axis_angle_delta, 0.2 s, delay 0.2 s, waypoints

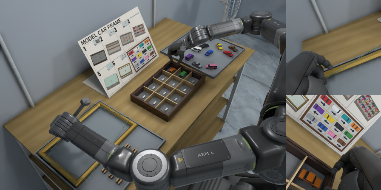R 539 -269 74, 2 -6 -100, 99 -14 3, 15, tips 15 25 124, 15 68 125, 7 43 67, -10 41 59, -22 41 53. L 671 353 95, -2 -31 -95, -100 5 0, 55, tips 15 1 124, 15 -94 125, 6 -44 74, -10 -40 66, -22 -39 60. Base. Camera 129 701 868, 38 -60 -71, -85 -52 -1

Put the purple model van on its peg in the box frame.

right position: -1.8 -10.5 -1.0; rotation: -0.93 0.27 -0.25 13.9; gripper: 1.6; thumb: 0.0 -0.1 0.0; index: 0.0 0.0 0.0; middle: -0.1 0.0 0.5; ring: 0.0 -0.1 0.5; little: 0.0 -0.1 0.4
left position: 0.0 -0.1 0.1; rotation: 1.00 0.07 0.01 0.1; gripper: 5.5; thumb: 0.0 0.0 0.0; index: 0.0 0.0 0.0; middle: 0.0 0.0 -0.1; ring: 0.0 0.0 0.0; little: 0.0 -0.1 0.0
base: 0.0 0.0 0.0
